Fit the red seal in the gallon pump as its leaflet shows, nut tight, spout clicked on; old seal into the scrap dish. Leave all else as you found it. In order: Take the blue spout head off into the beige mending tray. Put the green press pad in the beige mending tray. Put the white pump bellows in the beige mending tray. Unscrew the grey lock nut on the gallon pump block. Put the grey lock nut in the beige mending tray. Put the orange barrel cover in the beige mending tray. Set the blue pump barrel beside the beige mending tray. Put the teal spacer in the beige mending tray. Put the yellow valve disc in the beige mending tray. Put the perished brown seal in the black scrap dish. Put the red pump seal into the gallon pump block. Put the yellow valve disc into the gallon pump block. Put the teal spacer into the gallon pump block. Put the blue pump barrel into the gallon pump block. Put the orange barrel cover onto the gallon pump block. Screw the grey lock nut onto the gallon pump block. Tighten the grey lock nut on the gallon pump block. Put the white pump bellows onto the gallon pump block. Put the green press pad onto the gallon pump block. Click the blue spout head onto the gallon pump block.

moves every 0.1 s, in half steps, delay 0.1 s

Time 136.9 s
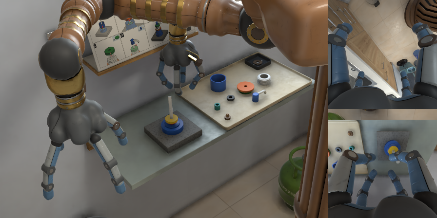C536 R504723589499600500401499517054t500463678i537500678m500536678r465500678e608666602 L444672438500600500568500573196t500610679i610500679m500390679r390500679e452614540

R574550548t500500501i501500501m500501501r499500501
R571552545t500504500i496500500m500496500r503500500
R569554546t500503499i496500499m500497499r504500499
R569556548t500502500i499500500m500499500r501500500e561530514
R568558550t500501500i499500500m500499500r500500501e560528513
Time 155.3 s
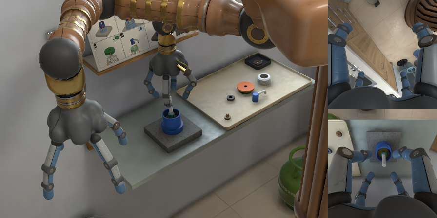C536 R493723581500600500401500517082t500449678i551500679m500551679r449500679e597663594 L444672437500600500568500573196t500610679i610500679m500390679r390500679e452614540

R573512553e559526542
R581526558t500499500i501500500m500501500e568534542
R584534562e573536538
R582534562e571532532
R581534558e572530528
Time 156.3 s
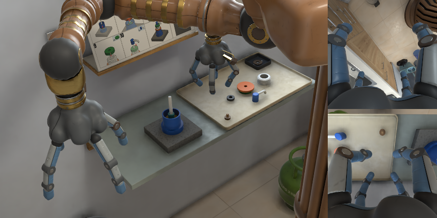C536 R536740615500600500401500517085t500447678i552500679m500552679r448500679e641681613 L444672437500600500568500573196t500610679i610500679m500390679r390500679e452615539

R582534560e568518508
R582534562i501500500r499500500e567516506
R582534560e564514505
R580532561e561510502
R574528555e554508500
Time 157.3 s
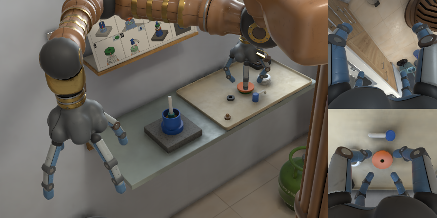C536 R568756640500600500401500517086t500447678i553500679m500553679r447500679e669688614 L444672437500600500568500573196t500610679i610500679m500390679r390500679e452615539

hold
hold
R503506497
R503516497
R502524499
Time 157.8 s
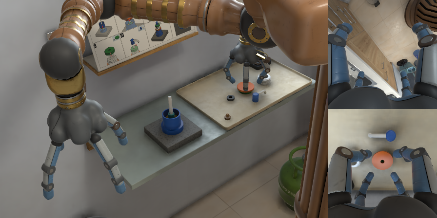C536 R568758640500600500401500517086t500447678i553500679m500553679r447500679e669689613 L444672437500600500568500573196t500610679i610500679m500390679r390500679e452615539

R502526499
R502522499
R502514499
R504508499
R503504497t500502500i497500500m500498500r502500500
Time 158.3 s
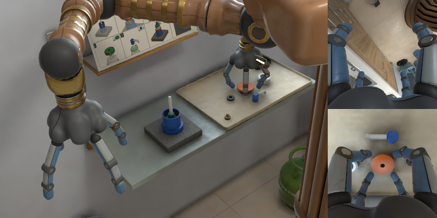C536 R568763640500600500401500517086t500447678i553500679m500553679r447500679e668690612 L444672437500600500568500573196t500610679i610500679m500390679r390500679e452615539

R501504497t500507500i492500500m500492500r508500500
Rt500511500i488500500m500488500r512500500
Rt500501500i497500500m500497500r503500500
Rt500504499i492500498m500493498r507500498
Rt500507498i489500496m500489496r511500496
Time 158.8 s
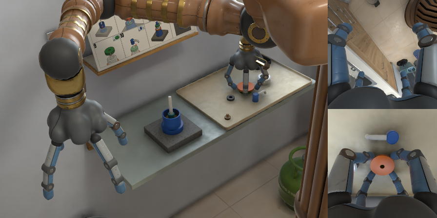C536 R567764640500600500401500517072t500454679i545500679m500545679r455499679e668691611 L444672437500600500568500573196t500610679i610500679m500390679r390500679e452615539

Rt500508498i488500496m500489496
R503496497
R501484497
R498470494
R479454481e479480515
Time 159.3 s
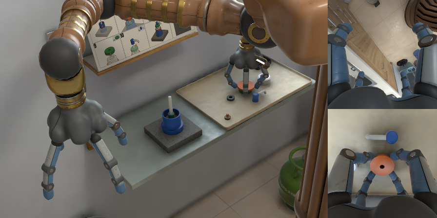C536 R567761639500600500402500517067t500456678i543500678m500543678r456499678e668690612 L444672437500600500568500573196t500610679i610500679m500390679r390500679e452615539

R458442465
R441442453
R435448445
R432450442
R430452444e428474504
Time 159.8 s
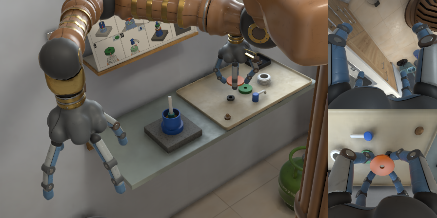C536 R551746626500600500402500517067t500456678i543500678m500543678r456499678e654685614 L444672437500600500568500573196t500610679i610500679m500390679r390500679e452615539

R430454444e427472500
R430452444e425472496
R432454442e424472492
R430454442
R430454442
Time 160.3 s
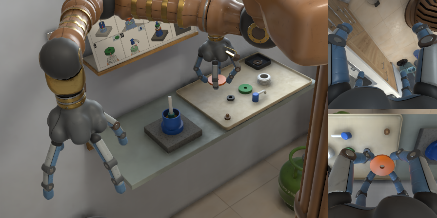C536 R531734611501600500402501517067t500456678i543500678m500543678r456499678e634677612 L444672437500600500568500573196t500610679i610500679m500390679r390500679e452615539

R430452442
R430456442
R429462440e421462474
R427468439
R427474439
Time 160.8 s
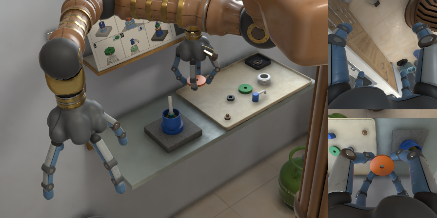C536 R510723595501600500402501517067t500456678i543499678m500543678r456499678e613668605 L444672437500600500568500573196t500610679i610500679m500390679r390500679e452615540

R426484437
R427490439
R435496445
R448498455e447474458
R473508473
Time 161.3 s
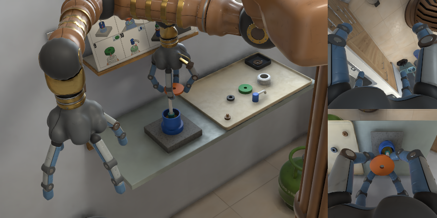C536 R492721580501600500402501517067t500456678i543499678m500543678r456499678e596662594 L444672437500600500568500573196t500610679i610500679m500390679r390500679e452614540

R491514490i490501497m500491498r511501497
R502510499
R504502501
hold
hold
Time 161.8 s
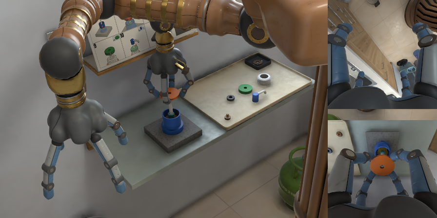C536 R489723578500600500401500517068t500456678i543500678m500543678r456500678e593661591 L444672438500600500568500573196t500610679i610500679m500390679r390500679e452614540

R501500497
R503504497
R503510497
R504512499
Rm499490497
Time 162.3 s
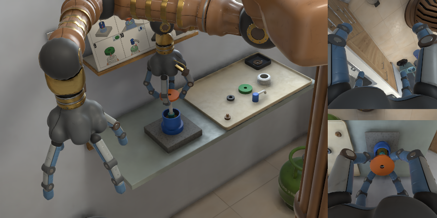C536 R489726578500600500402500517068t500456678i543500678m500543678r456500678e593662590 L444672437500600500568500573196t500610679i610500679m500390679r390500679e452614540

R504500499
hold
hold
R502510499
R502524499
R504544499
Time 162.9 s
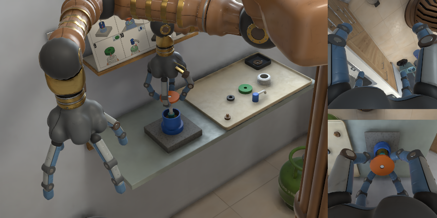C536 R489729578501600500402501517068t500456678i543500678m500543678r456500678e593663590 L444672437500600500568500573196t500610679i610500679m500390679r390500679e452614540

R504556499
R503556497
R503546497
R501530497
R503516497
